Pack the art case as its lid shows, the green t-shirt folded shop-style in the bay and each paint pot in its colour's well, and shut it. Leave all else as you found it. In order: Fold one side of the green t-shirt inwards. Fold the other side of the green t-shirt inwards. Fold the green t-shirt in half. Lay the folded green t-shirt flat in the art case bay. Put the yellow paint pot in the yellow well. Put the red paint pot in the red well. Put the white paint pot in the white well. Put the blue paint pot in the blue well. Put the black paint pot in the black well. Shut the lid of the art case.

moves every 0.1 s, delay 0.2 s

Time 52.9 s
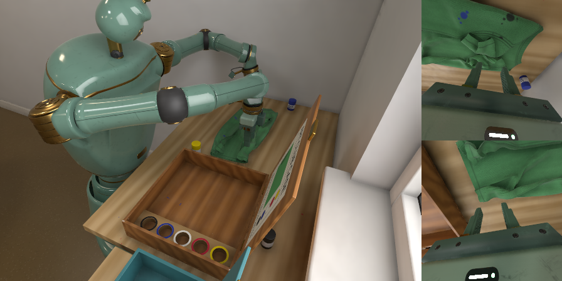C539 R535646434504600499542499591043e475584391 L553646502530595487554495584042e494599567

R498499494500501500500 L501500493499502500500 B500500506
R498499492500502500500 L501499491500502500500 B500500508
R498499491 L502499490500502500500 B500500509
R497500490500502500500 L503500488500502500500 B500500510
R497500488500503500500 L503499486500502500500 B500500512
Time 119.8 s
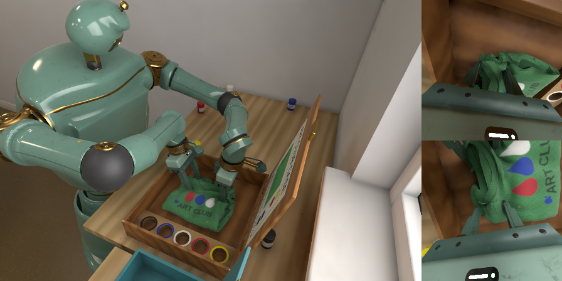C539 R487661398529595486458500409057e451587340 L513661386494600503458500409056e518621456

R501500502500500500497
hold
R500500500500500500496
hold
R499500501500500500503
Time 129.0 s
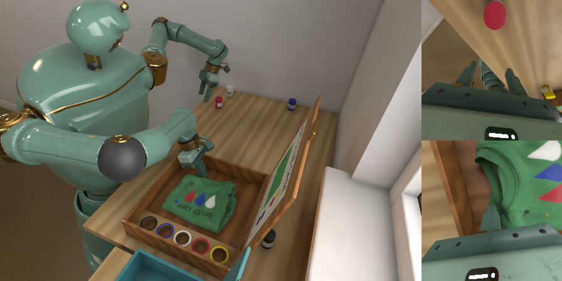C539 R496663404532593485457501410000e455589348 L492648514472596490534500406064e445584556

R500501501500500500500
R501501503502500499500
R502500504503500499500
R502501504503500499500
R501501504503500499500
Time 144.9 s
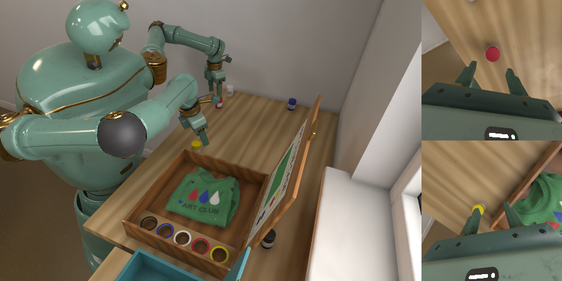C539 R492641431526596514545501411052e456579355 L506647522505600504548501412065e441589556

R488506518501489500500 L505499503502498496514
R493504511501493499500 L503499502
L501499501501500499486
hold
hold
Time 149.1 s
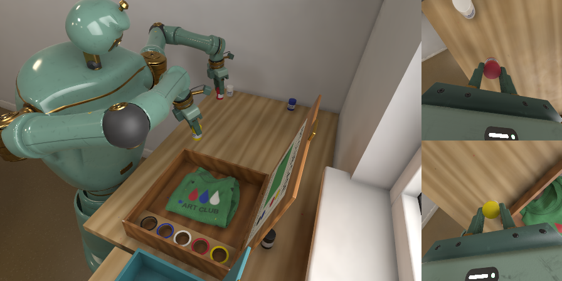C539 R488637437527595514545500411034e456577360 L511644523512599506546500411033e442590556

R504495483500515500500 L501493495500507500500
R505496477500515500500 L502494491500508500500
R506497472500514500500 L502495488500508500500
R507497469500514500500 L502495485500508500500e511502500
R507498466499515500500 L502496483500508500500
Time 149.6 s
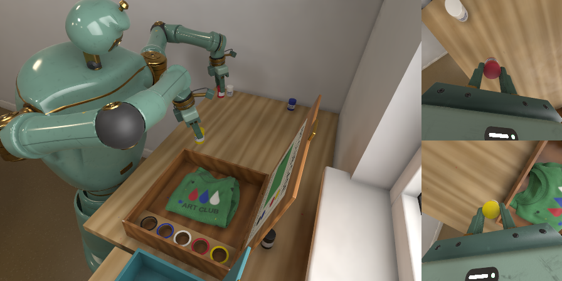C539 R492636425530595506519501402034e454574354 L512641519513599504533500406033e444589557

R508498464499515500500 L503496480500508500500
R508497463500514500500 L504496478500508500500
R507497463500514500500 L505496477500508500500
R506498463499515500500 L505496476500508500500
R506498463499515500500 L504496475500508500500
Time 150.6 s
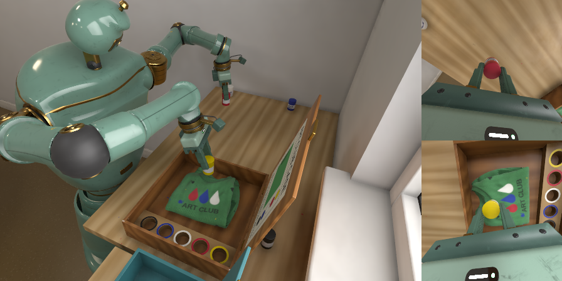C539 R499634388528595491467501406034e443573334 L517637495513599501505500400033e468590553

R505501468500512500500 L501498475500508499500
R504501467500513500500 L501498475499508500500
R503501466500512500500 L501498476499509500500
R504501465499512500500 L501498477500509500500
R504502466499512500500 L501498476500509500500
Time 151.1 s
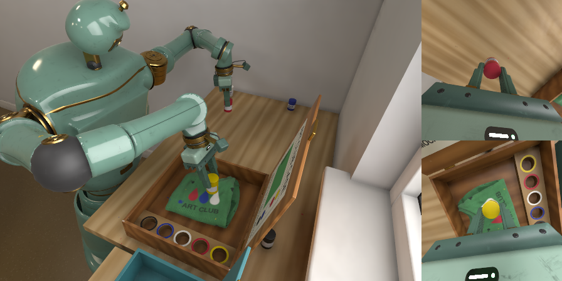C539 R502635370525596484446500416034e438574327 L518637481514599498489500401033e482592548

R504503467500512499500 L501499476500509500500
R503502468500512499500 L500499476500509500500
R502502469500513500500 L500498475500509500500
R502502471500513500500 L499499476499509500500
R503503472499512500500 L498499476499509500500
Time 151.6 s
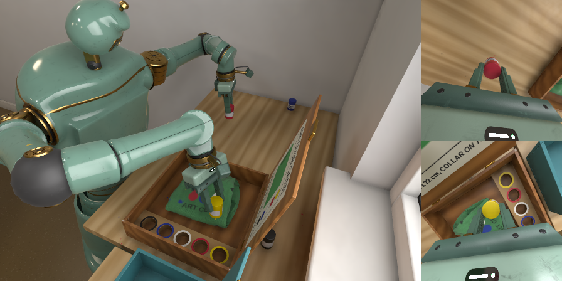C539 R504637352521595479428500431034e434575322 L519636468513599496472500404033e496597539

R502503476499512500500 L498498476500509500500
R502502480500512500500 L498498474500510500500
R501503484500512500500 L498499474500509500500
R500503489500512500500 L498499475500509499500
R500504493499507500500 L498499474499509499500
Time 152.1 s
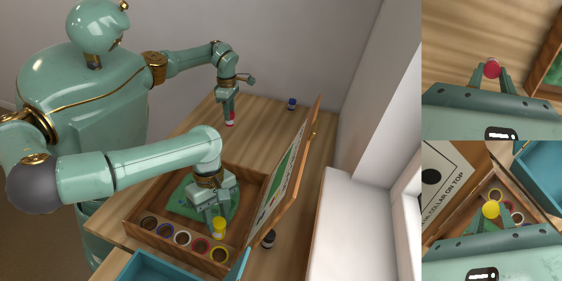C539 R505639339514595474412500452034e433577320 L518636453512599494454500411033e508601527

R501505494499503500500 L499499473499509500500
R501508495 L499499473500509500500
R500510496500501499500 L499499473500509500500
R500510497500501499500 L498499472499509500500
R501510497500501500500 L497498472499509500500
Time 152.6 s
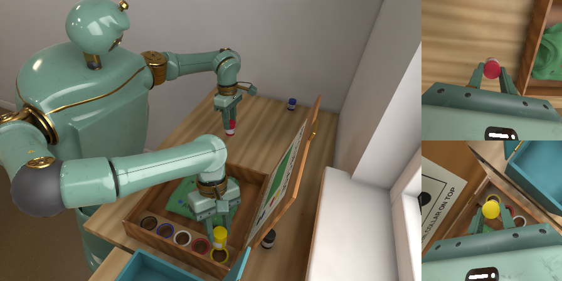C539 R506643336513595473410500457034e434580320 L518636438511599492439500420033e517603512

R501512498 L497498472500509500500
R500511499500501500500 L498499474500509500500
R499506500 L498499484
L499499495499502499500
hold
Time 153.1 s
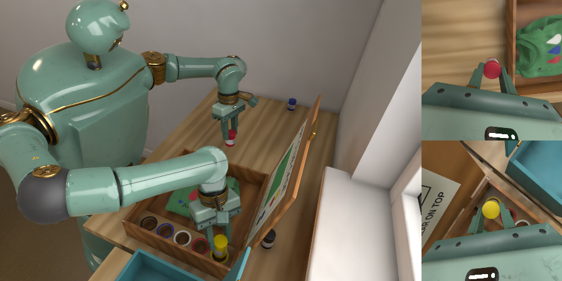C539 R506648335513595472409500458034e435583320 L517635426509599491429500429033e522605499

hold
R500500500
R499502500
R499504501 L499499501
R499505501
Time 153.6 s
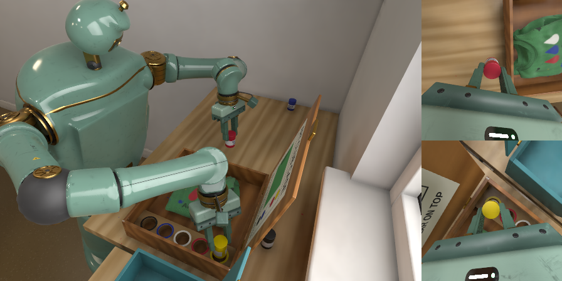C539 R506649335513595472409500458034e435583320 L517635426510599490429500430033e522605499

R499505500
R499504500
R499504501
R499505501
R499506501
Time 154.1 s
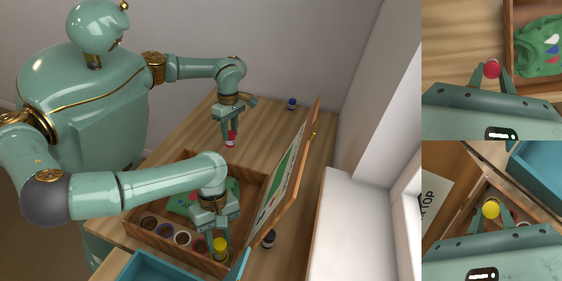C539 R506652335513595472409500458034e435585320 L517635426510599490429500430033e522605499

R500506500
R500505500
R500504500
R499504500
R499504500
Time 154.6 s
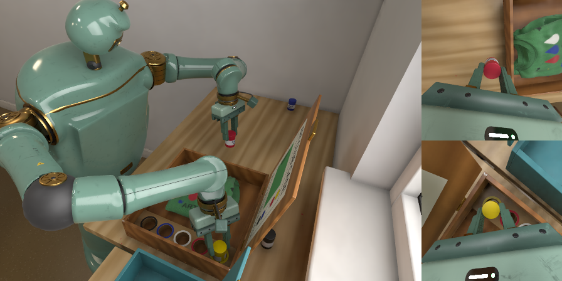C539 R506656335513595472409500458034e436587320 L517635426510599490429500430033e522605499

R499503500
R499499500
hold
hold
hold
hold
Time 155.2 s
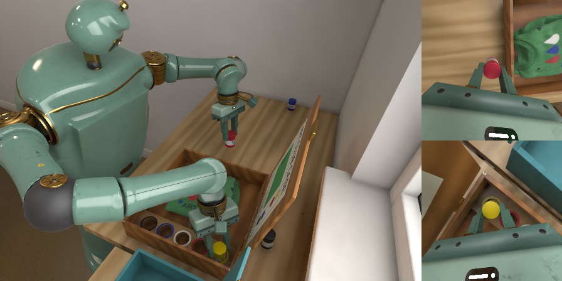C539 R506656335513595472409500458034e435588319 L517635426510599490429500430033e522605499

hold
R500499501500500500514
R500499501500500500509
hold
R499500500
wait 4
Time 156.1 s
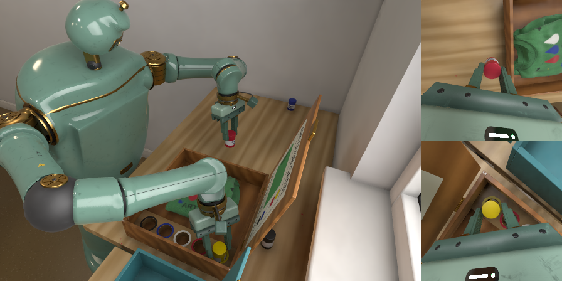C539 R506656335513595472409500458043e436588319 L517635426510599490429500430033e522605499

R500491501
R500483503 L499499498
R499481504 L497499489500503500500
R498482503 L494498479500505500500
R497483501 L493499474500506500500
R495482501 L494499474500506499500
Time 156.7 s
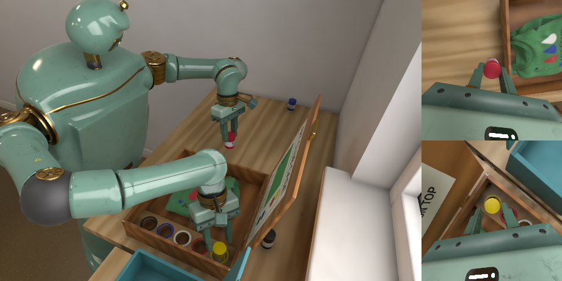C539 R506649337513595472409500458043e435583320 L516635421509599490426500432033e523605494

R493482501500499500500 L494499474500506499500
R490481500501497500504 L492500473499507500500
R485482498501497500500 L492500473499507500500
R481481496501497500500 L492499474500506500500
R478481495501496501500 L491499474500506500500
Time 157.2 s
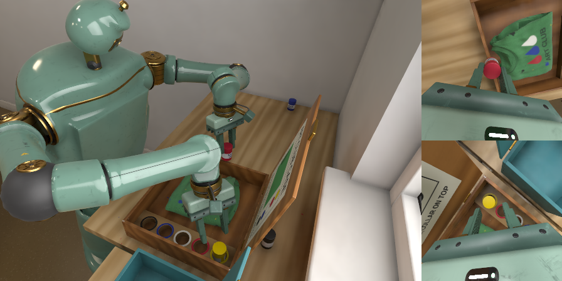C539 R501639336514595474411501455047e430577317 L512635406508599489419500442033e524606478

R476483494501496501500 L491499474499506500500
R475486493500497501500 L492499474499506499500e496506473
R475490492500497501500 L492499475500506499500
R475494492501496501500 L492500474500506500500
R475496491501496500504 L493500474500506500500
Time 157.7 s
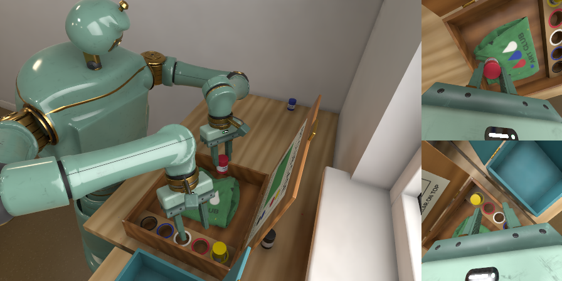C539 R488631333515596476414500449047e417573311 L508635392507599488412501452033e523607463

R475497491501496501500 L493500475499506500500
R475497491501497501500 L492499475499506499500
R475497490501497501500 L491500473500507500500
R474498489501496501500 L491500471500507500500
R473498489500496501500 L491501469499506500500
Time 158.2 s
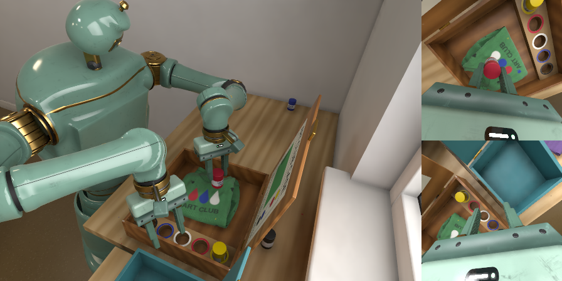C539 R475630327516596478418501443051e403573305 L504636377505599488407500463033e518608449

R472497489500496501500 L491501468499506499500e482508470
R472497487501496501500 L490502468499506499500
R471498486501496501505 L489502468499506500500
R470499487501496501500 L490503469499507500500
R471499488500496501500 L491503471499507500500
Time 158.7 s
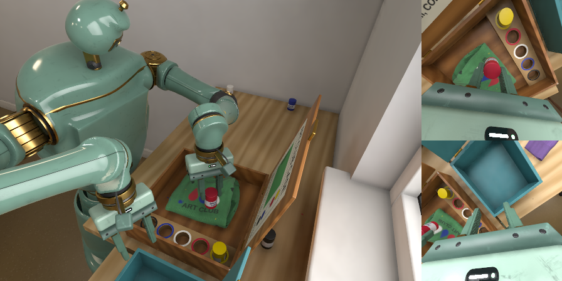C539 R458629320517597481423501436056e385576301 L499637358503599488403500475033e508610432

R471499487500496501500 L491504473499506499500
R470499486501497501500 L492504476499506499500
R468500485501497501500 L494504481500506500500
R469500486500496501500 L496505486500506500500
R480500491 L497505491499504499500e494498495
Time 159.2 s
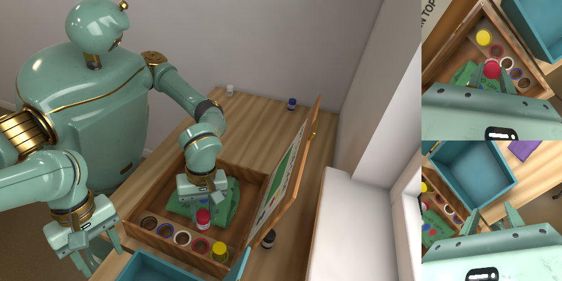C539 R443629313517597483427501431056e365583301 L495639346502599488401500486033e497610420

L498506494
L500507496499501500500
L499508496
L499509497
L499510498
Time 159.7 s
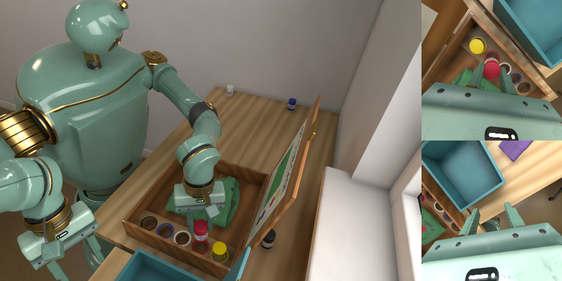C539 R438629310516597484429500430056e359586302 L494644342502599487400501490033e494611418

R500499501 L499511499500501500500
L499510499
L499506500
hold
hold
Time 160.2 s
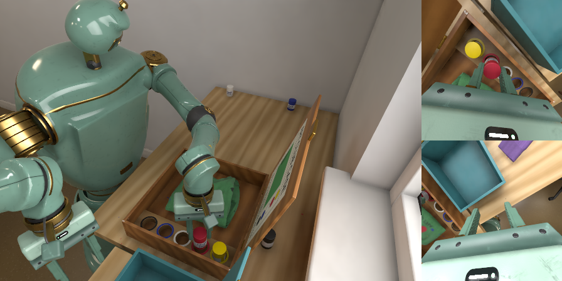C539 R438629310516597484429500430056e360586302 L494649341502599487400501491033e493614418

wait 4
L500499501
hold
hold
hold
L500501500
L500503500
L499504500
L499505500
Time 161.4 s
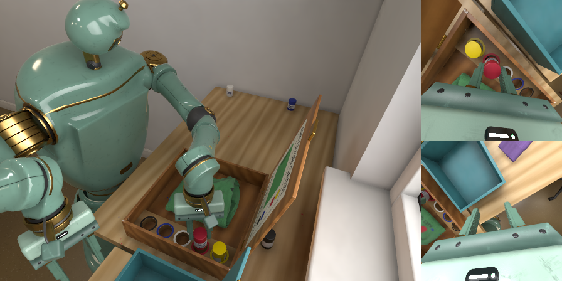C539 R439629310516597484429500430056e360586302 L494650341502599487400501491033e493614418

L499505500
L500505500
L500505500
L499505500
L499505500
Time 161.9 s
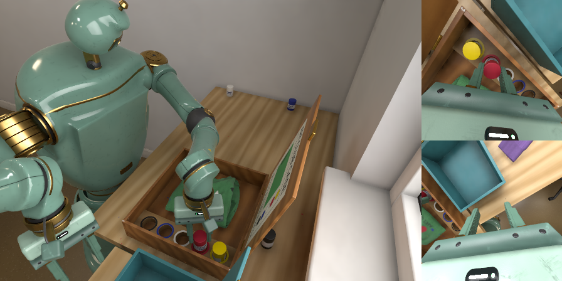C539 R439629310516597484429500430056e360586302 L494652341502599487400501491033e492616418

L499505501
L499505501
L500504501
L500503501
L500503501
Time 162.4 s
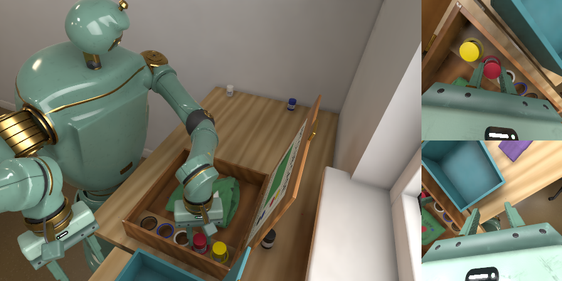C539 R439629310516597484429500430056e360586302 L494655341502599487400501491033e492618418

L500503501
L500499500
hold
hold
hold
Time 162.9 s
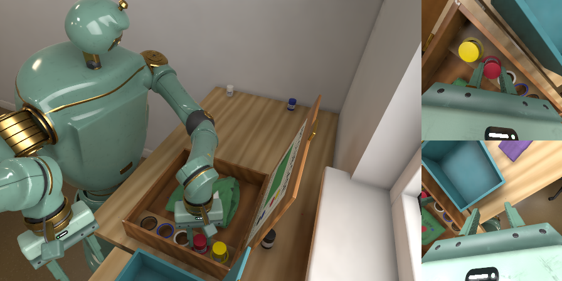C539 R439629310516597484429500430056e360586302 L494656341502599487400501491033e492618418

hold
hold
L499499501500500500515
L499499501500500500509
L500500500
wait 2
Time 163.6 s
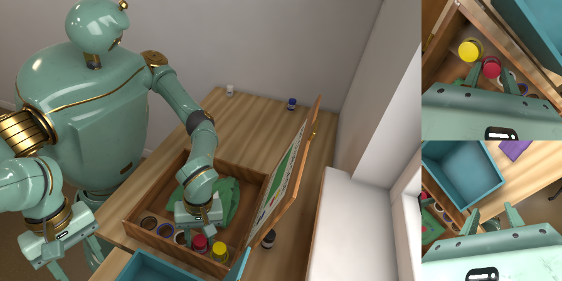C539 R438629310516597484429500430056e360586302 L494656341502599487400501491042e492618418

hold
hold
L499490501
L499481502
L499479502
L500481503
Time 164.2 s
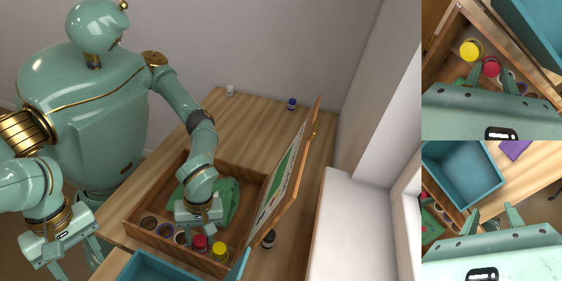C539 R438629310516597484429500430056e360586302 L493651341502599487400501491042e492616418

L500484503
L501487505500499500500
L502489508500494500500
L504490513499489500505
L507491520499487500500
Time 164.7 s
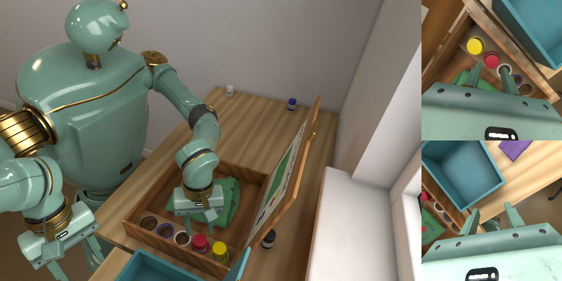C539 R439629310516597484429500430056e360586302 L494644344503599486401501485043e495613419

L510491527499486500500
L514491534499486500500
L516492539500486500500
L518493543500486500500
L520493546500487500500
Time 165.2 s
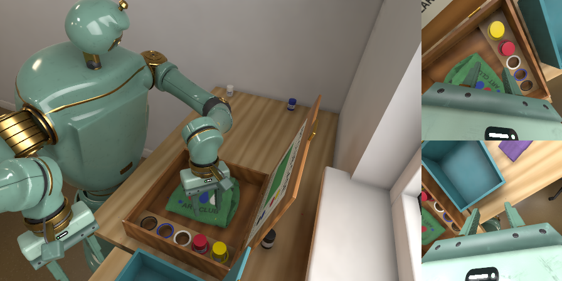C539 R439629310516597484429500430056e360586302 L500640359507599485407501462047e508612433

L520494548500487500500
L520496548500486500504
L519497549500486500500e517495546
L519498549500486500500
L519499547500486501500
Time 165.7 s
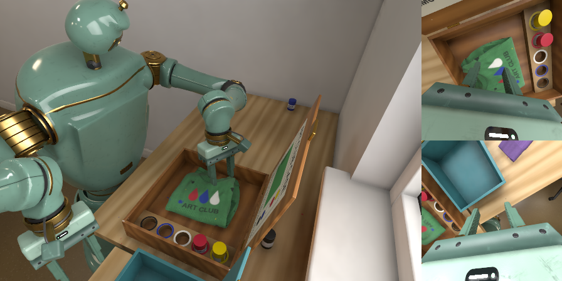C539 R438629310516597484429500430056e360586302 L511637384512598485420501440051e521608458

L518499544500486501500
L516499542500486500500
L514500541501486499500
L513500541501485499500
L513500542500485499505
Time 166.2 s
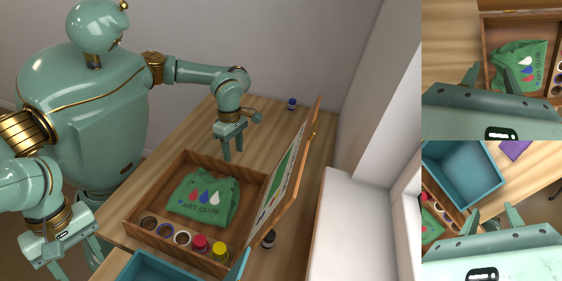C539 R439629310516597484429500430056e360586302 L521637410516598488441500419051e524606482

L512499542500486499500e494497539
L511498543501485499500
L510500544501485499500
L509501545500486499500
L510500546500486499500
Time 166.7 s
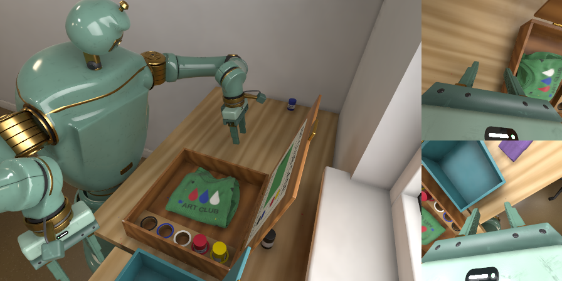C539 R439629310516597484429500430056e360586302 L526637431521598493463501407056e520603504

L510500546500485499500
L508500545500485499500
L507500545501486499500
L506500545501486499500
L505501545500485499505
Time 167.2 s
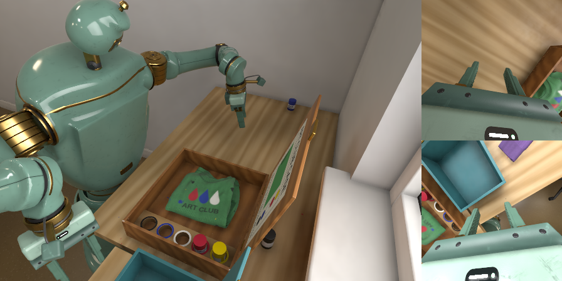C539 R439629310516597484429500430056e360586302 L531637456524597498489501401056e508600526

L505501543500486499500
L506500542501486499500
L505500540500486499500
L503500538500486499500
L502500537500485499500
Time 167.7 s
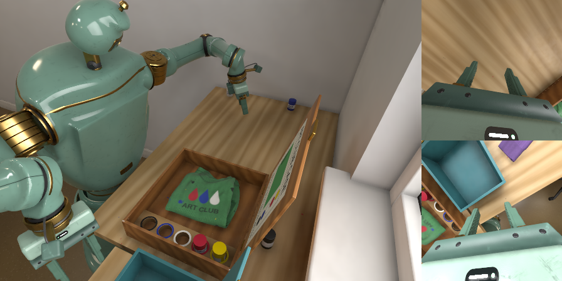C539 R439629310516597484429500430056e360586302 L534637479525597505516500401061e492595542

L502501536500485499503
L501501536501486499500
L500501535502487498495
L499501534502488498500
L498501533501488499500
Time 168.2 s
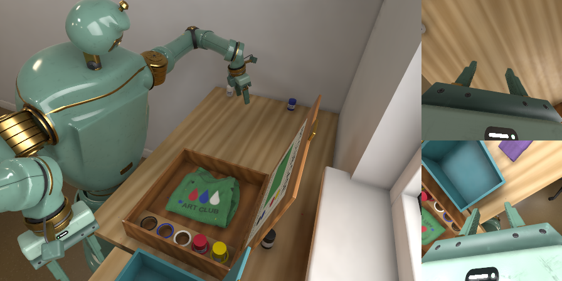C539 R439629310516597484429500430056e360586302 L535638499526596512542500409059e478591550

L497502533501487499500
L497502533502487499500
L497502532502488499500e483498505
L496503531502488498500
L496503533502487498500
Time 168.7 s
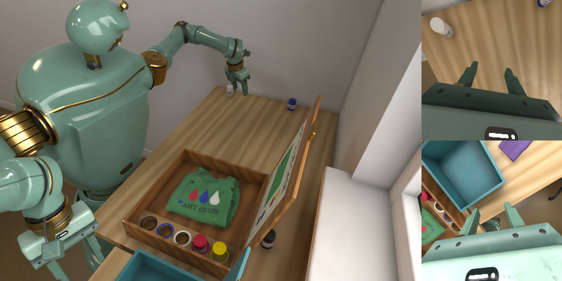C539 R439629310516597484429500430056e360586302 L534640518523595521564501423059e467587554

L495503533501487499500
L494504531501487499500
L493506530502487499500e486500503
L493505529502488499500
L492504529502488499500
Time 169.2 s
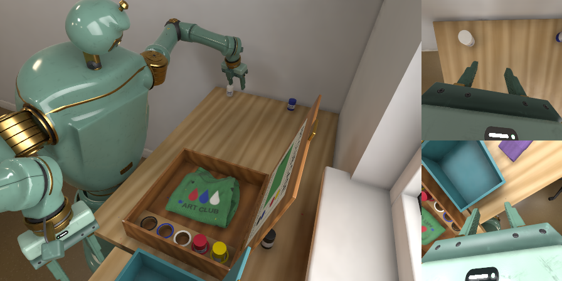C539 R438629310516597484429500430056e360586302 L531642534520594528580501439059e458586555

L491504527501487498500
L490504526501487498500
L489504526502488499500
L490503525502489499500e490500501
L494502516501492499500
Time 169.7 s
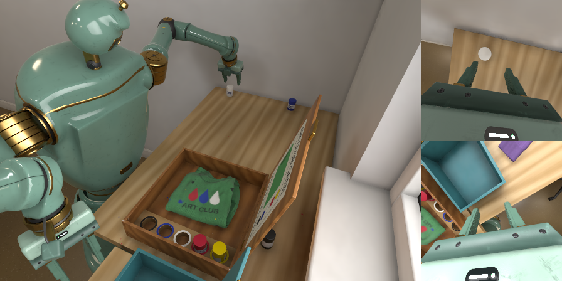C539 R438629310516597484429500430056e360586302 L526645550514592535592500462059e451584556

hold
hold
hold
hold
hold
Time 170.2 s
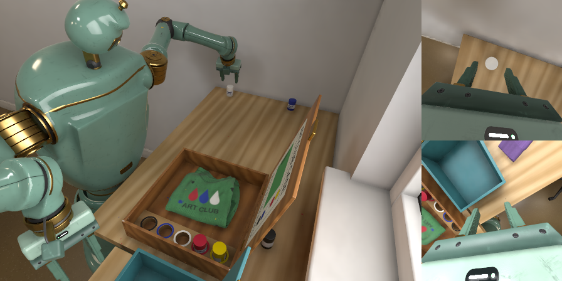C539 R438629310516597484429500430056e360586302 L525645553513592537594500466059e450584556

L500505501500500500503
L501510502500500500497
L502511502
L501511502500501500497
L500511502
L500512502
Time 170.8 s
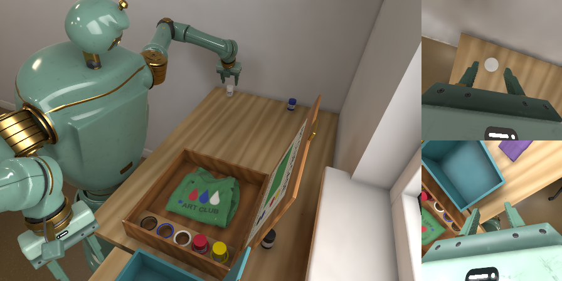C539 R439629310516597484429500430056e360585302 L525651553513592537594500466055e451586556

L501511502e502506500
L501511501500500500497
L501511502
L501511503
L500507502
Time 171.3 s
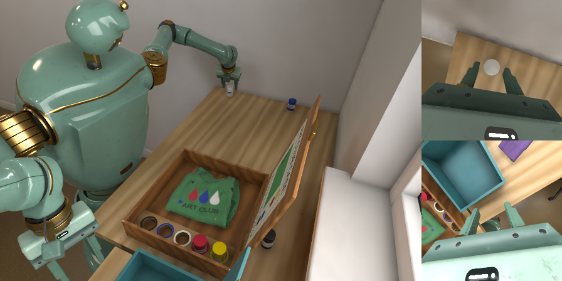C539 R439629310516597484429500430056e360586302 L526657554513592537594500466052e452588556

hold
hold
L500499500500500500460
L500499500500500500460
L500500500500500500462
